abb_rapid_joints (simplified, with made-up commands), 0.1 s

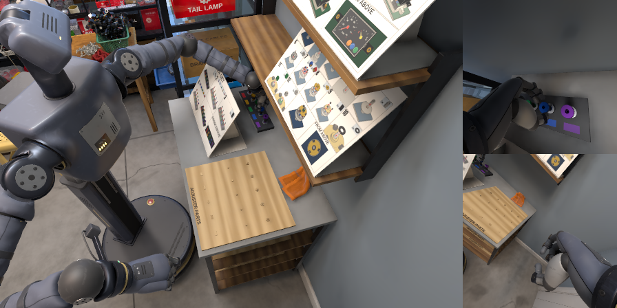R joints 36 77 -19 122 92 -74 -2, 441 -300 352, 0 0 -100, 76 65 0, 11, tips 17 28 107, 17 66 108, 6 43 74, -10 40 66, -21 39 60. L joints 39 71 -59 76 48 -63 86, 483 606 78, -4 -13 -99, -32 -94 14, 29, tips 15 -25 124, 24 -69 125, 6 -69 126, -10 -41 65, -22 -40 59. Torso joints 790. Base. Camera 661 -401 1082, -19 55 -81, 95 31 -1
T_ROB_R: MoveAbsJ [36.3,77.1,-19.1,122.3,92.0,-73.6,-1.7], v10, fine, tool0;
T_ROB_R: g_MoveTo 11.3;
T_ROB_R: Set_thumb [17.0,28.3,106.6];
T_ROB_R: Set_index [17.3,65.9,108.3];
T_ROB_R: Set_middle [6.4,43.3,73.9];
T_ROB_R: Set_ring [-9.6,40.1,65.7];
T_ROB_R: Set_little [-20.9,39.0,59.6];
T_ROB_L: MoveAbsJ [38.7,71.0,-58.8,75.9,48.2,-63.4,86.5], v10, fine, tool0;
T_ROB_L: g_MoveTo 29.2;
T_ROB_L: Set_thumb [14.7,-24.8,124.0];
T_ROB_L: Set_index [23.9,-68.8,125.0];
T_ROB_L: Set_middle [5.8,-69.3,125.7];
T_ROB_L: Set_ring [-9.7,-40.6,65.4];
T_ROB_L: Set_little [-21.8,-39.7,58.8];
Set_torso [790.4];
Set_base [0.0,0.0,0.0];

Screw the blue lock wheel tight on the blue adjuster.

T_ROB_R: MoveAbsJ [36.5,76.9,-19.0,122.2,92.1,-73.9,-1.7], v10, fine, tool0;
T_ROB_R: g_MoveTo 11.6;
T_ROB_R: Set_thumb [17.0,28.4,106.6];
T_ROB_R: Set_index [17.1,65.8,108.2];
T_ROB_R: Set_middle [6.4,43.4,73.1];
T_ROB_R: Set_ring [-9.6,40.0,65.7];
T_ROB_R: Set_little [-21.3,39.1,58.9];
T_ROB_L: MoveAbsJ [43.3,65.0,-59.5,69.6,47.9,-78.5,107.4], v300, fine, tool0;
T_ROB_L: g_MoveTo 29.5;
T_ROB_L: Set_thumb [15.0,-24.9,124.0];
T_ROB_L: Set_index [23.9,-68.5,125.0];
T_ROB_L: Set_middle [5.8,-69.3,125.6];
T_ROB_L: Set_ring [-9.8,-40.5,65.5];
T_ROB_L: Set_little [-20.8,-38.7,59.7];
Set_torso [789.2];
Set_base [0.0,0.3,0.0];
